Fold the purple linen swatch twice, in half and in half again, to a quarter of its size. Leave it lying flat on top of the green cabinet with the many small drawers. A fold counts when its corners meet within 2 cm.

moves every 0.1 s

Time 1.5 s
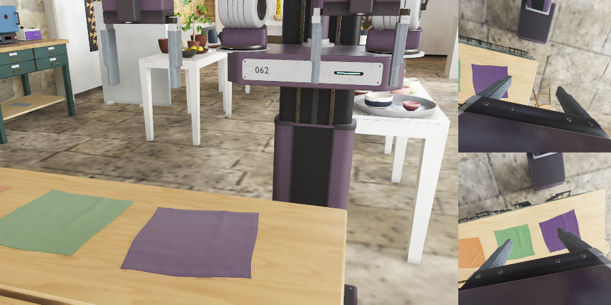C520 R461534433500600500596500473110e487449489 L550531418500600500596500473110e579442472

R501499501500500500493 L501499501500500500493
R502503499500503500500 L496503500500503500500
R503508497500507500480 L489510500500507500480
R504515494500511500500 L481517499500511500500
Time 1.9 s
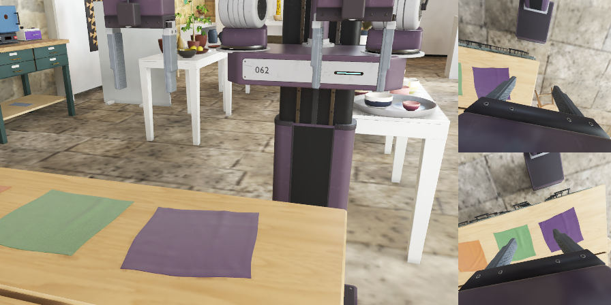C520 R461536432500600500594500466090e487449488 L547534418500600500594500466090e577444471

R504521492500515500486 L475522497500515500486
R505524490499517500500 L472525497500517501500
R505524491499518500487 L472525498499518501487
R505523492500518500500 L474525498499518501500
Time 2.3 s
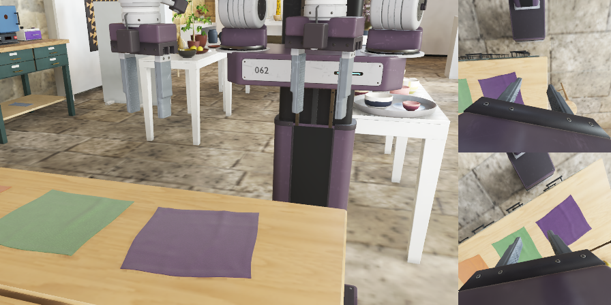C520 R463547428500600500583500444064e486454483 L535544416500600500583500444063e569451466

R505522492500518500487 L476524498499518501487
R506522493499518500500 L477524498500518501500
R505521493499518501486 L478524498500518500486
R504521493500518500500 L479523498499518500500
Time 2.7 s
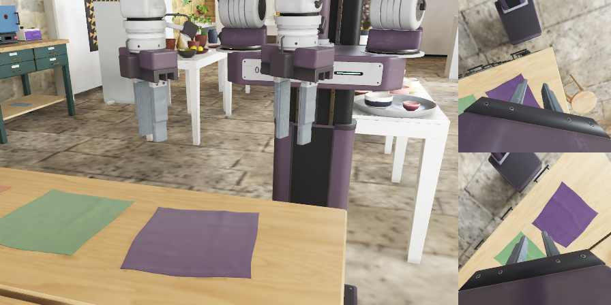C520 R465557424500600501565500424037e486460478 L525555415501600501565500424036e562460461

R504521493500517500490 L480522498499518501490
R504521494499517500500 L482522499500518501500
R504520495499518500500 L483522499500518501500
R504519496499518500500 L484521499499518501500
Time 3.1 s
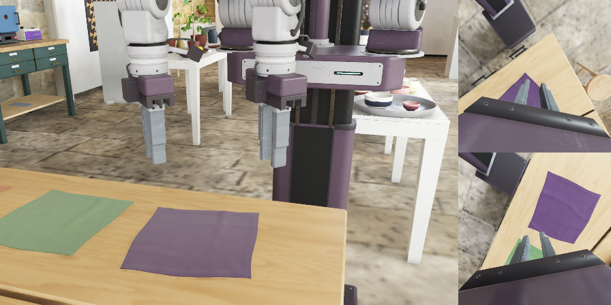C520 R466565422500600500546500411027e486466474 L517564414501600501546500411026e556470459

R504519495499518501500 L486521499499518501500
R503519496500518501500 L487520499500518501500
R503518496500518500500 L488520499500518501500
R503518497499518500500 L489520499499518501500
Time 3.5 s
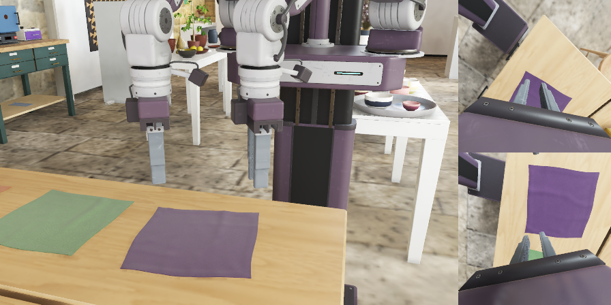C520 R467574419500600500517500401027e486472471 L511574414500600501517500401026e551480457

R503518497499517500500 L490519500499518500500
R503516498500516500500 L492517500499516500500
R502513498500514500500 L495514500500514501500
R502510499499511500500 L497511500500511501500
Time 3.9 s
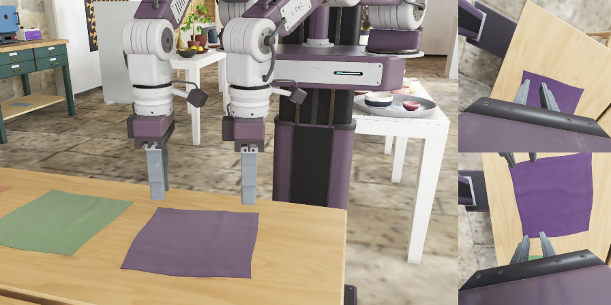C520 R467581418500600501496501400027e485478469 L507580413500600500496500400026e549489456

R502507500499508500500 L498508500500508500500
R501503500500505501500 L499504501499505500500
hold
hold
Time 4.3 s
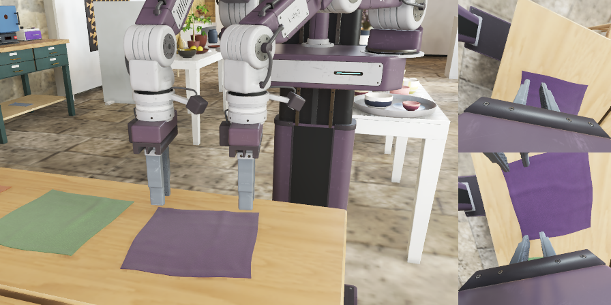C520 R468583418500600500488500401027e485479468 L506583413500600500488500401026e548492457

R501499501499500500500
hold
hold
L503499501
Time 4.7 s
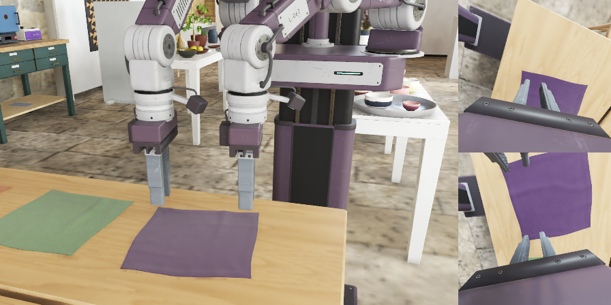C520 R467583418500600500488500401027e485479468 L506583413500600500488500401026e548492457

L503498501
hold
hold
R502501501 L501501501
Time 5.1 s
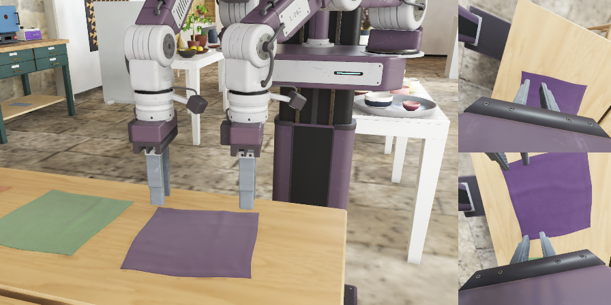C520 R468583418500600500488500401027e485479468 L507583413500600500488500401026e548491456

R501510501 L502510501
R501518500 L502519500
R501520499 L502520500
R501516500500500500500 L501516500
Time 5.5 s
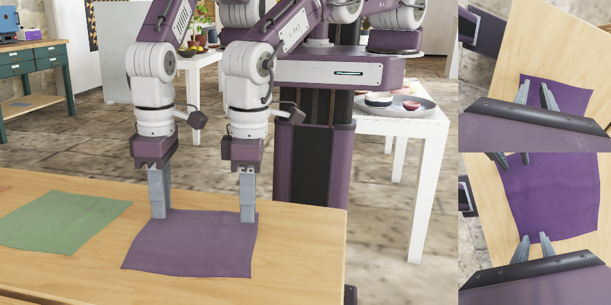C520 R468590417500600500488500401027e485484467 L507590413500600500488500401026e548497456

R501511501 L501511500
R501507501 L501508501
R501504501 L502504502
hold
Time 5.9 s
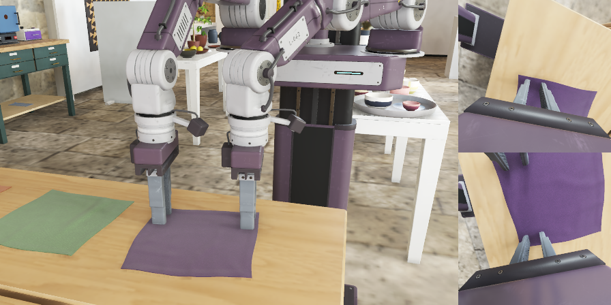C520 R468592417500600500488500401027e485487466 L507592413500600499488499401026e548500456

hold
L501502500
hold
hold
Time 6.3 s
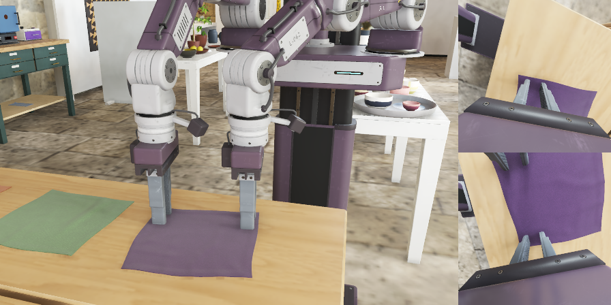C520 R468592417500600500488500401027e485487466 L507592413500600500488500401026e548501456

R505502505500501500500 L504501503500501500500
R509501510500503500500 L508500505500503500500
R513501515500504499500 L512500508500504500500
R515501518500505499500 L515500511500505500500
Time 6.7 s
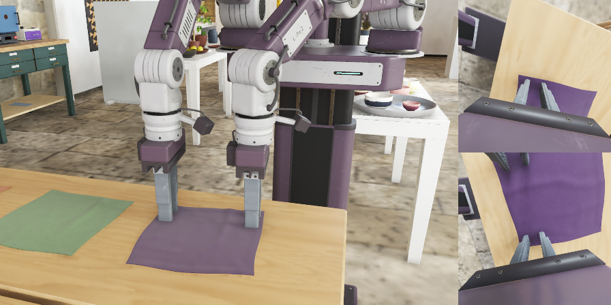C520 R471592421500600500484500401027e486483467 L510592415500600499484499401026e549494456

R517501520500505500500 L516500512500505500500
R517501519500505500500 L516500512500505500500
R517501519500505500500 L515500511500505500500
R515501518501505499500 L514500511501505500500
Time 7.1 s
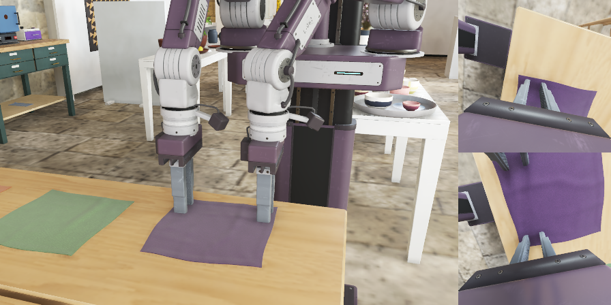C520 R477592428499600499477499403027e489476468 L516592419500600499476499403026e550485456

R513501515501504499500 L511500508501504500500
R509500510500503500500 L508499506
R505495506500502500500 L505494503500501500500
R502488500 L501487499
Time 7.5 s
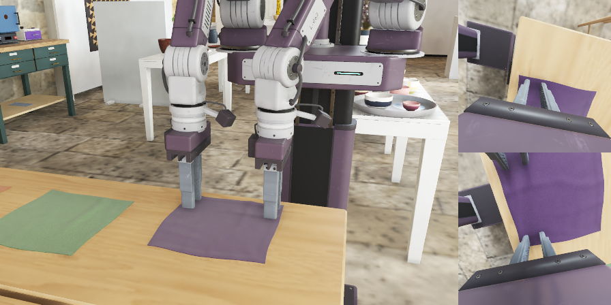C520 R480591432500600500473500404027e491473469 L519591421499600500473500404026e551481457

R497479484 L496479484
R492476469 L492476470
R491483467 L491484466
R493493472 L493493471
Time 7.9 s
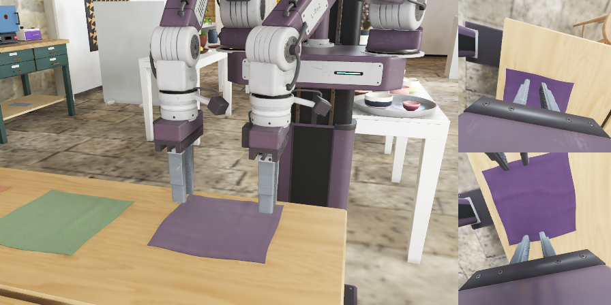C520 R477584420500600500473500404027e490474469 L515583409500600500473500404026e553486454

R496498484 L496498485
R499499496 L499499496
L501499501499500500500
hold
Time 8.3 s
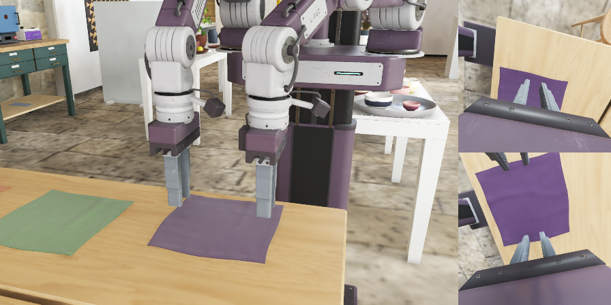C520 R476583417500600500473500404027e490478467 L514583407500600500473500404026e552491453

hold
hold
hold
L501500501
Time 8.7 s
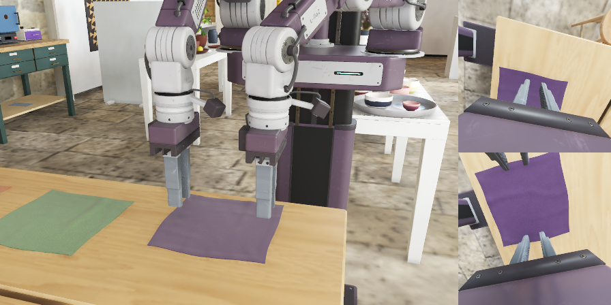C520 R476584417500600500473500404027e490478467 L514583407500600500473500404026e552491453

hold
hold
hold
hold
R500508501 L501509501
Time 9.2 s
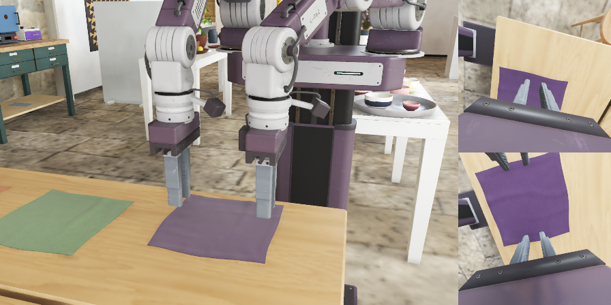C520 R476584417500600500473500404027e490478467 L514584407500600500473500404026e552491453

R500517501500499500500 L501517502
R500519501 L501519501500499500500
R500516501 L501515501
R501511501 L501511501
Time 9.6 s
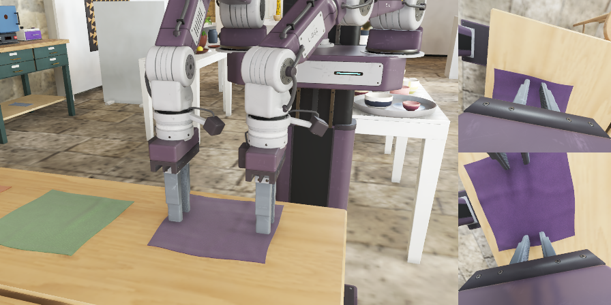C520 R476592417500600500474500403027e489483466 L514591407500600500474500403026e552498452

R501507501 L501508502
R501503501
hold
L501502501
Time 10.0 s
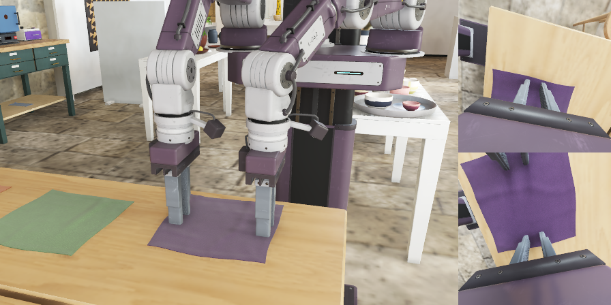C520 R476592417500600500474500403027e489484466 L514592407500600500474500403026e552499452

R501502501500500500492 L501502501500500500492
hold
hold
hold
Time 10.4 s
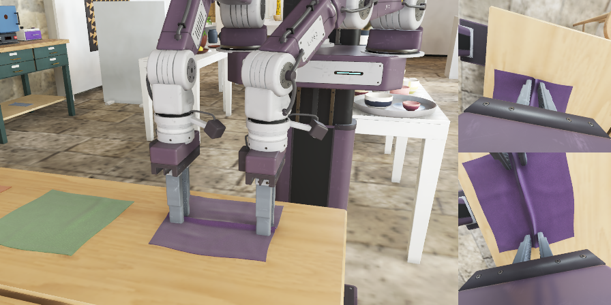C520 R476592417500600500474500403019e489484466 L514592407500600500474500403018e552499452

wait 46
R501502501500500500491 L501502501500500500491
hold
hold
hold
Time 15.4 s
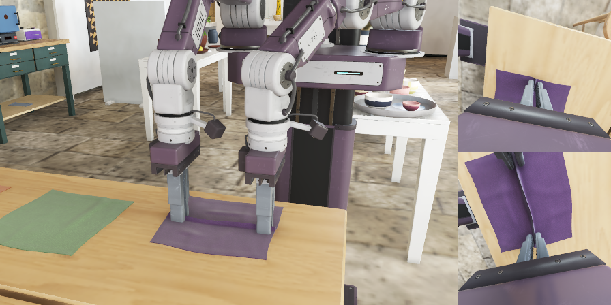C520 R476592417500600500474500403009e489484466 L514592407500600499474499403009e552499452

R501502501500500500495 L501502500500500500495
hold
hold
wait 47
R500501501 L501501501
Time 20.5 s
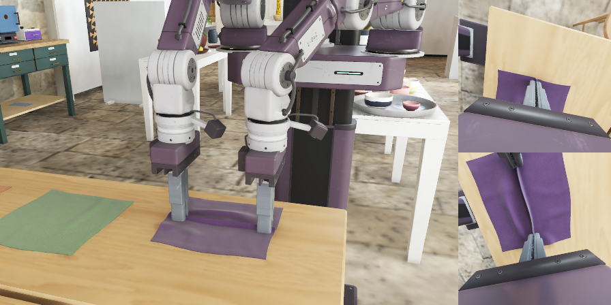C520 R476592417500600500474500404003e489484466 L514592407500600499474500403002e552500452

R500495501 L501495501
R501486501499500500500 L501486501
R501473501498500500500 L501472501498500501500
R501463501497500501500 L502463502497500501500
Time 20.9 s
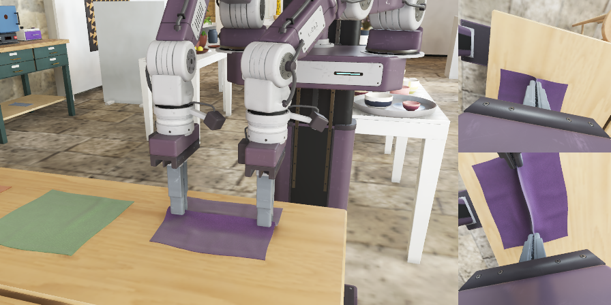C520 R476587417500600498474498404003e490479467 L514587406500600499474499403002e552492453

R501459501496500501500 L502459501496500501500
R502460498496500501500 L502460498496500501500
R501465489494500502500 L501465490494500502500
R500472480493500502500 L501472481492500502500
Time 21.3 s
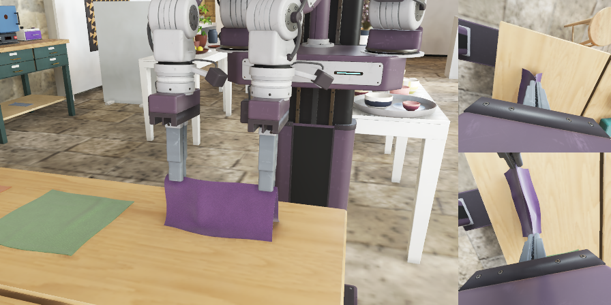C520 R476571415497600491474490404003e491467472 L514571405497600491474491404002e554478456

R500484478494500502500 L501484477493500501500
R500494480495500501500 L500494480495500501500
R501499489 L501499489
R501499497 L501499496
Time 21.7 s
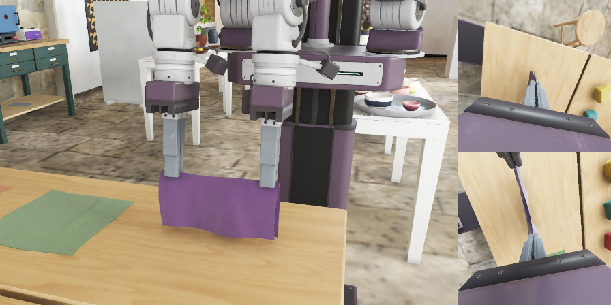C520 R476567407496599484474484405003e492467472 L514567397496599484474483405002e555478455

hold
hold
hold
hold
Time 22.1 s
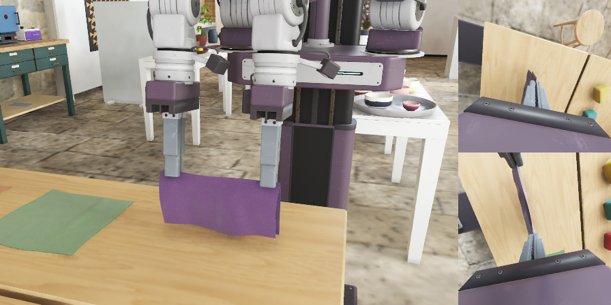C520 R476567407496599484474483405003e492467472 L514566397496599484474483405002e555478455

hold
R501499501
hold
hold
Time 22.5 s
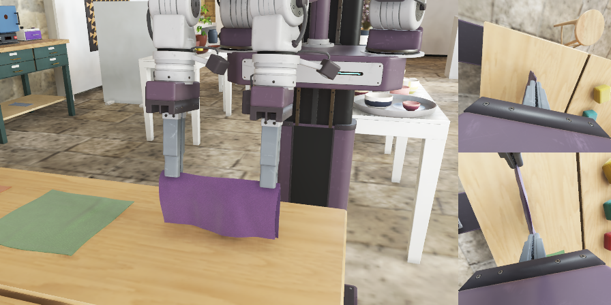C520 R476567407496599484474484405003e492467472 L514567396496599484474483405002e555478455

hold
hold
hold
R501499501
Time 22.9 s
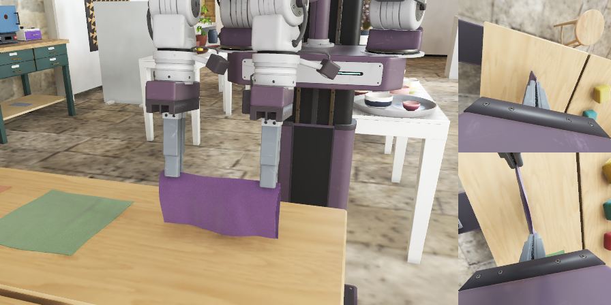C520 R476567407496599484474484405003e492467472 L514567396496599484474483405002e555478455

hold
hold
hold
hold
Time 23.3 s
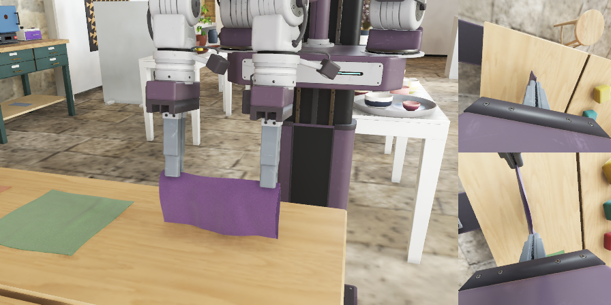C520 R476567407496599484474484405003e492467472 L514567396496599484474483405002e555478455

hold
hold
hold
hold
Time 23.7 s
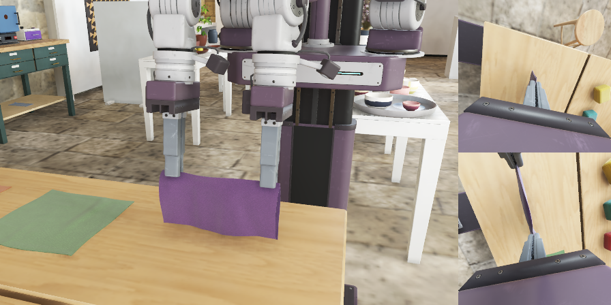C520 R476567407496599484474484405003e492467472 L514567396496599484474483405002e555478455

hold
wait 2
R503502507501500500500 L503502508501500500500
R505507514502500500500 L505507515502500500500
R506512521503500500500 L506512521503500499500
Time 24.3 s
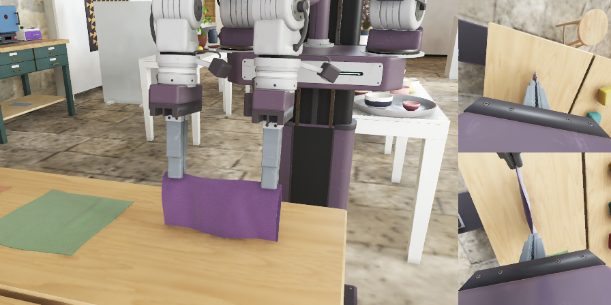C520 R477569411496599486474485405003e493466472 L515569400496599486474485405002e555476455

R507516525503500499500 L507516524503500499500
R507519525504500499500 L507519525504500499500
R507521524504500499500 L507520524504500499500
R507522523504500499500 L507522523504500499500
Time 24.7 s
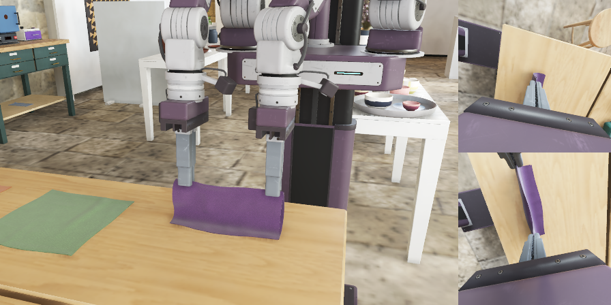C520 R480578421498600491474491404003e493466472 L518577410498600491474491404002e555474457

R507522523503500499500 L507522523503500499500
R507521523503500499500 L507521523504500499500
R507520523504500499500 L507520523504500499500
R506517521504500499500 L507517521504500499500
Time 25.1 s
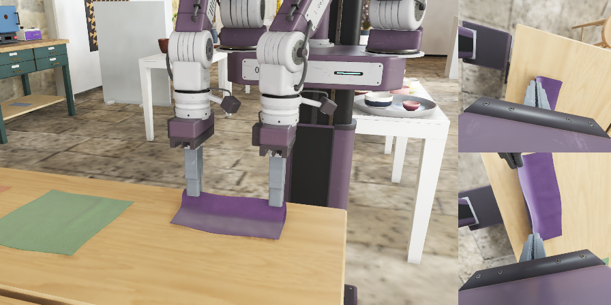C520 R482587430499600497474496404003e492468471 L521587420499600496474496404002e553476458

R505512517503500499500 L506513517
R504508513502500499500 L504508512502500500500
R503504509502500500528 L503504509502500500528
R502501505 L502501505
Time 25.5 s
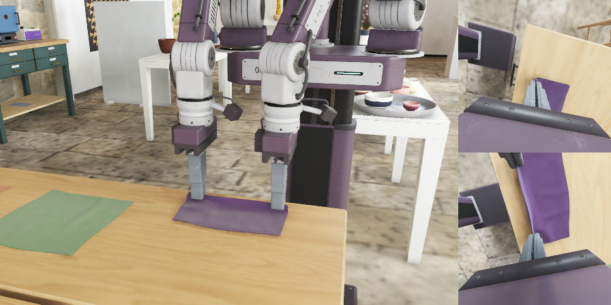C520 R483590435500600500474500403003e492469470 L522590424500600499474499403002e552476458

R501500502
hold
hold
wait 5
L500499502
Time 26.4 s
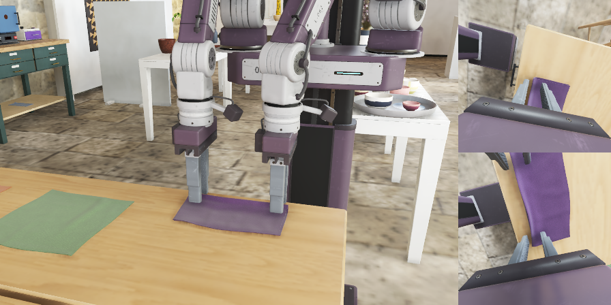C520 R483590435500600500474500403031e492469470 L522590424500600500474499403030e552477458

hold
hold
R501499501
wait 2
R501490501 L501490501
R500481501 L501482501500499500500
